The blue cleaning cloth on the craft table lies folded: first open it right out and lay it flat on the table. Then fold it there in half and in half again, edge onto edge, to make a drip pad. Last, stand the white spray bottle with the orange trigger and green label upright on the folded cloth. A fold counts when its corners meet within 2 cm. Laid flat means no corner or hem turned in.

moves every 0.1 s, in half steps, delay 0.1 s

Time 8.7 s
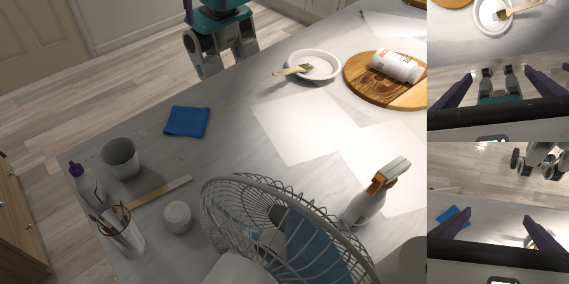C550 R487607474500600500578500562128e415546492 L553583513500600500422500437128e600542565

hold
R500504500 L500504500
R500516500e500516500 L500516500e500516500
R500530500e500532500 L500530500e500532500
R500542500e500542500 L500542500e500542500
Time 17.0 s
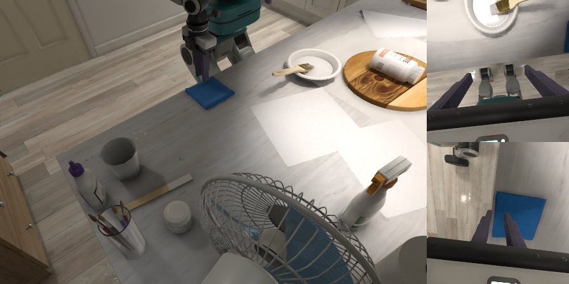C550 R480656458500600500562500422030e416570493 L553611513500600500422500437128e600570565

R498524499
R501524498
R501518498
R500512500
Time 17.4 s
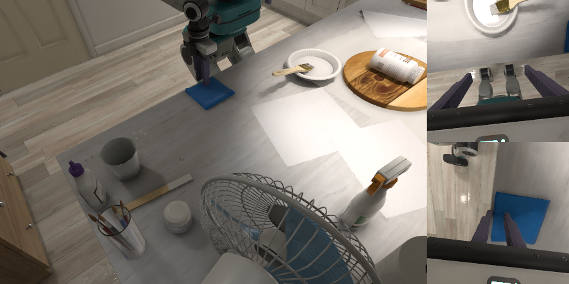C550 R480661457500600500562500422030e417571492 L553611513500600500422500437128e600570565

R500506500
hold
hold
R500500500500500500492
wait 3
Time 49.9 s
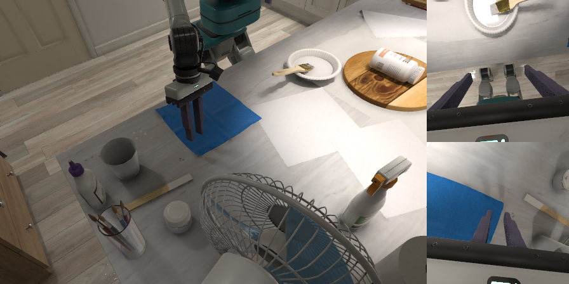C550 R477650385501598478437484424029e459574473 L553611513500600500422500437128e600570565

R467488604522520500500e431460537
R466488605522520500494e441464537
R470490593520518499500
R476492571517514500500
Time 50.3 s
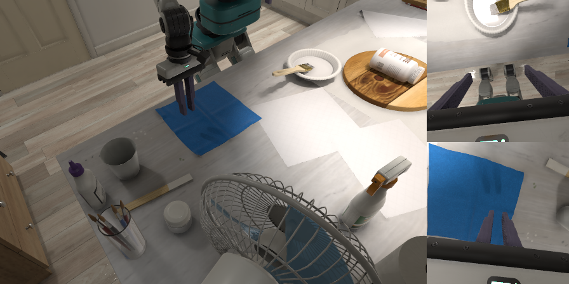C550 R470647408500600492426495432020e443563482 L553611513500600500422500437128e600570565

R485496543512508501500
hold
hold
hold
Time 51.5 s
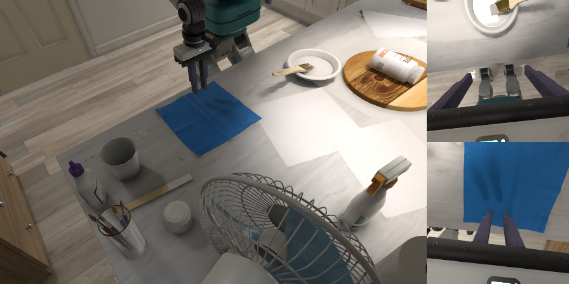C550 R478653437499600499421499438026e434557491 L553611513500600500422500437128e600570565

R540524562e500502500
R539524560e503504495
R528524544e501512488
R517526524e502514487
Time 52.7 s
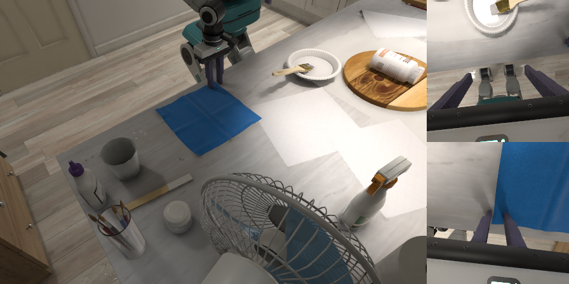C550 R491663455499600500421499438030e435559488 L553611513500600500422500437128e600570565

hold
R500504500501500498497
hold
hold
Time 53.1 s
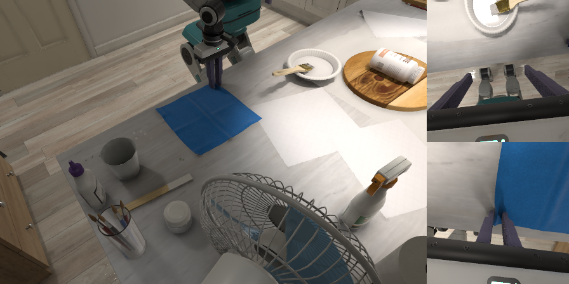C550 R491663455499600500421499438019e435559488 L553611513500600500422500437128e600570565

R498504499500500500490
R495504497500500500490
R492504494500500500495
R490504493
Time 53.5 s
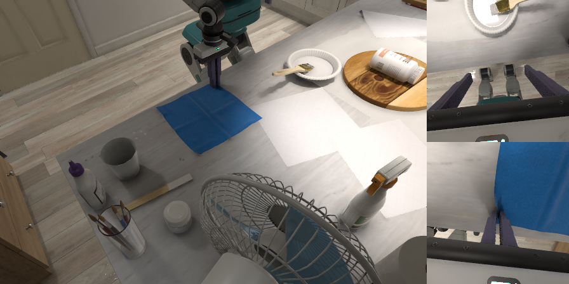C550 R491663455500600500421500438008e435559488 L553611513500600500422500437128e600570565

R490504493
R488504492
R490504493
hold
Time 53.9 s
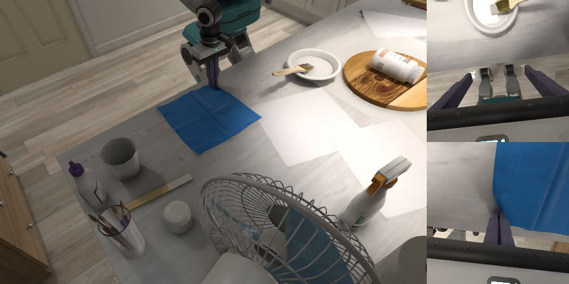C550 R489663453500600500421500438003e433560488 L553611513500600500422500437128e600570565

R495498497500500500490
R493492495
R490480493
R487468491
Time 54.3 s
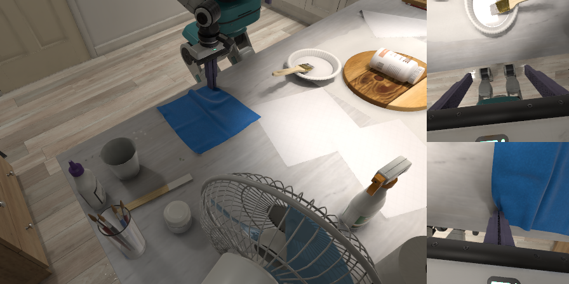C550 R488662453500600500421500438002e432560489 L553611513500600500422500437128e600570565

R486462488
R486462488
R487472491
R493488495
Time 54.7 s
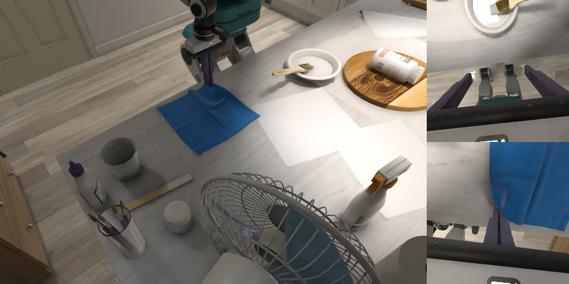C550 R485655450500600500421500438002e429559492 L553611513500600500422500437128e600570565

hold
hold
hold
R486468488
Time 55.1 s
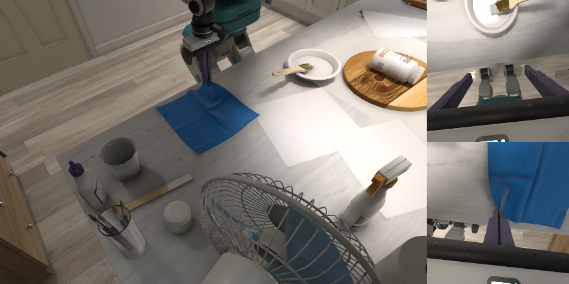C550 R484653450500600500421500438002e428559492 L553611513500600500422500437128e600570565

R470438477
R458434469
R451448462
R442468453
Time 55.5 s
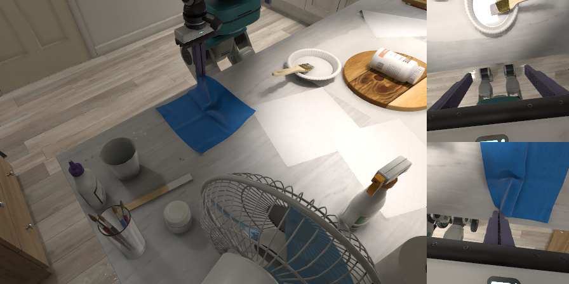C550 R478643445501600500421500438002e424558495 L553611513500600500422500437128e600570565

R436484449
R435502450
R437518450
R441536452
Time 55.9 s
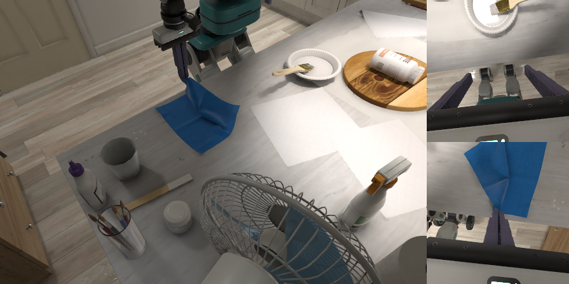C550 R465638435501600500421501438002e421562495 L553611513500600500422500437128e600570565

R446550458
R454560464
R461564468
R473558476
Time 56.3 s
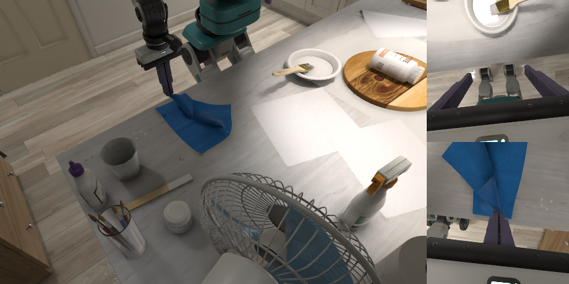C550 R454647426500600501421500438002e419569491 L553611513500600500422500437128e600570565

R485550487
R493536493
R495524497498500499518
R497512498
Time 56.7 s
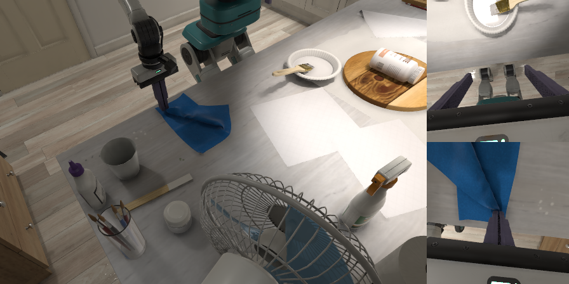C550 R448660422500600500421500438002e418575488 L553611513500600500422500437128e600570565

R500504500500500500500
hold
R501498498
R495498494
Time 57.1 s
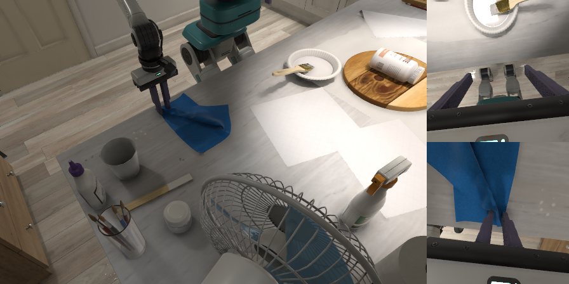C550 R448662422500600500421500438020e418575488 L553611513500600500422500437128e600570565

R488494492500500500508
R487478491
R492460490
R519452496500492500500
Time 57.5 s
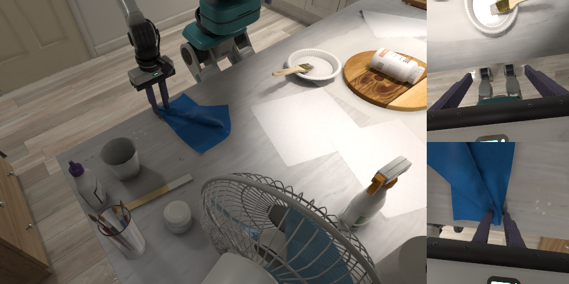C550 R446659420500600500421500438028e418575488 L553611513500600500422500437128e600570565

R549456502500484500500
R573474504500480500500
R587490504500476500500
R593496503500474500500
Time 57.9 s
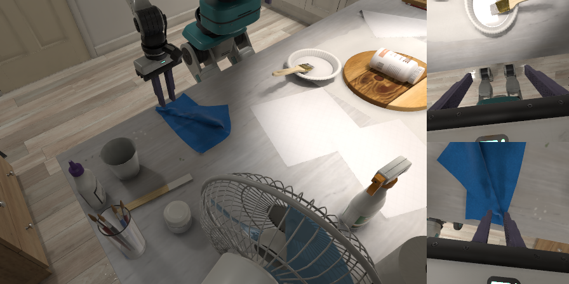C550 R456650420500600500428500431028e423570487 L553611513500600500422500437128e600570565

R593496503500472500500
R593496503500472500500
R594496504499474497500
R593496503499474497500
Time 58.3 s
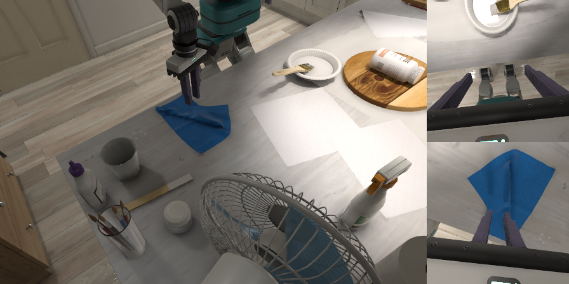C550 R474650421499600500442500418028e436567482 L553611513500600500422500437128e600570565

R587496504500474500500
R573496504500478500500
R552498502499486497500
R526498501499494497500
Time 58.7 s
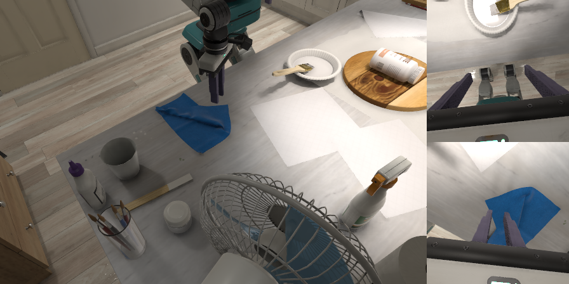C550 R494649421499600500459500409028e449565478 L553611513500600500422500437128e600570565

R507500500
hold
hold
hold
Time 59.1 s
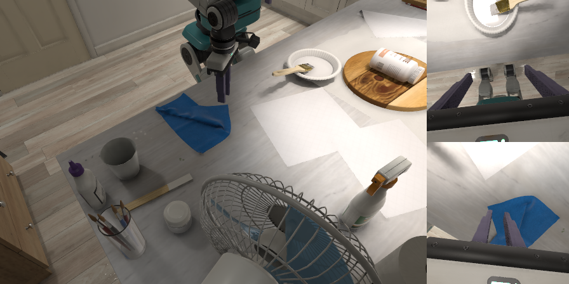C550 R499649421500600500464500407028e452566478 L553611513500600500422500437128e600570565

hold
hold
R498498499
hold
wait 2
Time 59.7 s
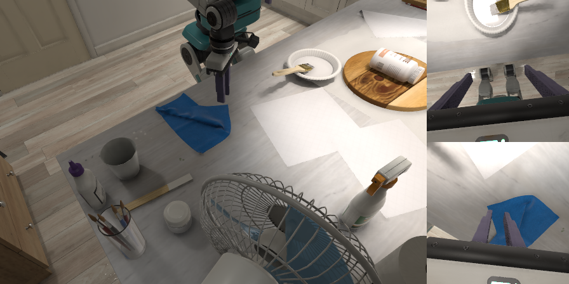C550 R498648421500600500463500407028e451566478 L553611513500600500422500437128e600570565

R504534512500514500511
R507564522500528500500
R505564518500524500500
R505546511500514500500
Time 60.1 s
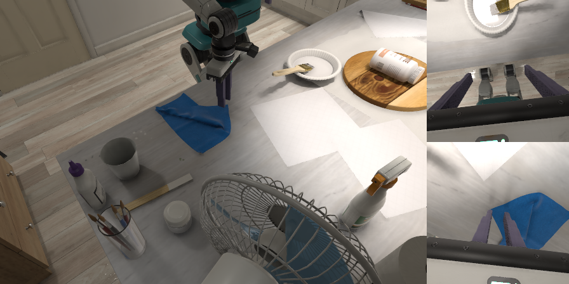C550 R499657424500600500452500412034e451566477 L553611513500600500422500437128e600570565

R503530507
R501518503
R500508500
hold
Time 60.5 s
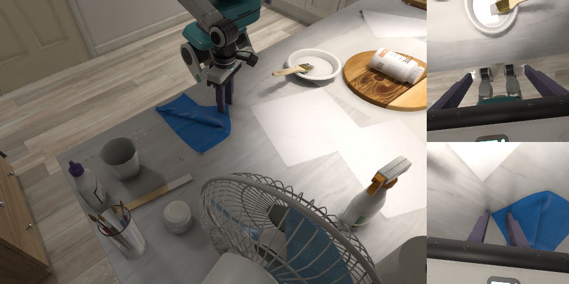C550 R500663425500600500448500414039e452568476 L553611513500600500422500437128e600570565

R500502500500500500487
hold
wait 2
R500502500
hold
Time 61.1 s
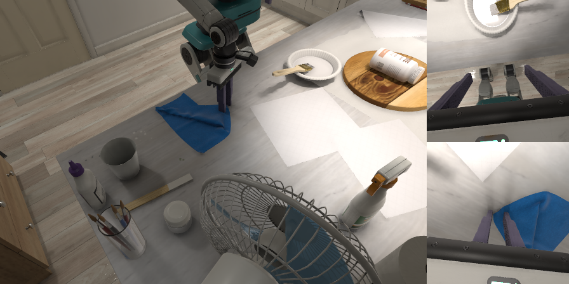C550 R500663425500600499448499414026e452568477 L553611513500600500422500437128e600570565

R498502499501500498490
R496502495501500498490
R492502490500500500492
R492502487500500500492
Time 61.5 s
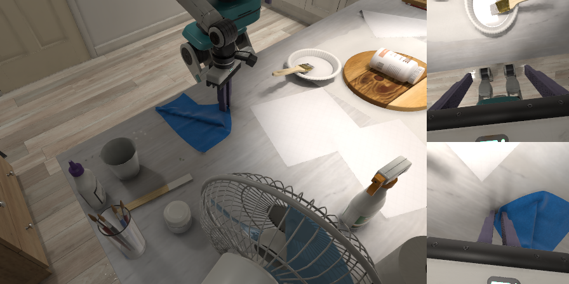C550 R499663425500600500448500414016e452568476 L553611513500600500422500437128e600570565

R492502487502500501492
R494502488
R495502489
R497502493500500500495
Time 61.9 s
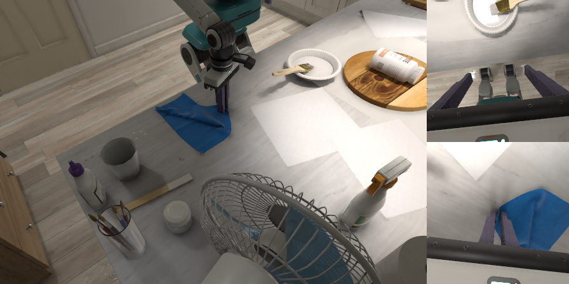C550 R498663422500600500448500415013e452569476 L553611513500600500422500437128e600570565

R498502496
R498494496
R495486494
R494474488
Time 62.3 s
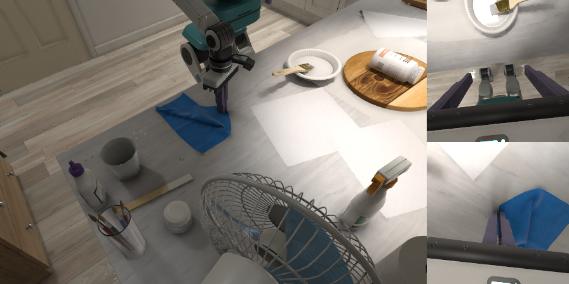C550 R497663421500600500448500415005e452570475 L553611513500600500422500437128e600570565

R491464484
R491460484
R491464484
R494480491
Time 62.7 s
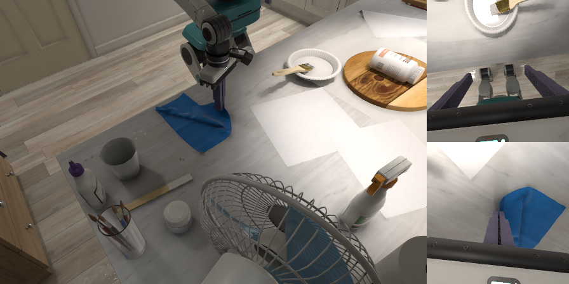C550 R495656418500600500448500415003e452569476 L553611513500600500422500437128e600570565

R499494497
hold
hold
hold
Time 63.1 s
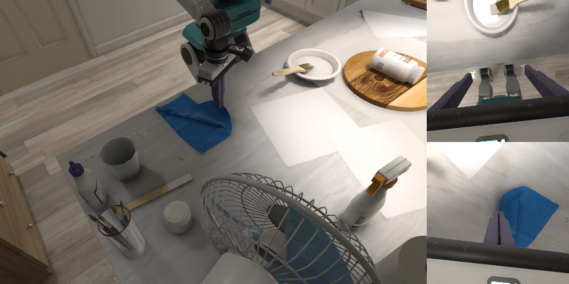C550 R495653417500600500448500415003e452568476 L553611513500600500422500437128e600570565

hold
R500502500
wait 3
R493480468491500499500
R482464434484500499500
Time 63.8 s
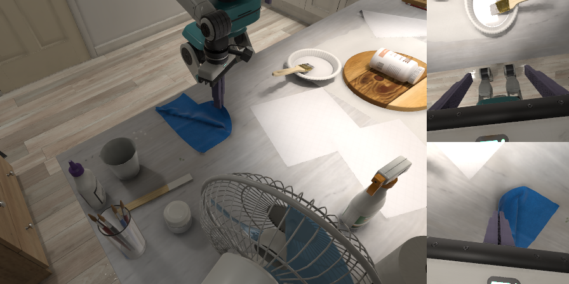C550 R495653417500600500448500415003e452568476 L553611513500600500422500437128e600570565

R475472420482500498500
R471492415480500498500
R470514416480500498500
R471532422480500498500
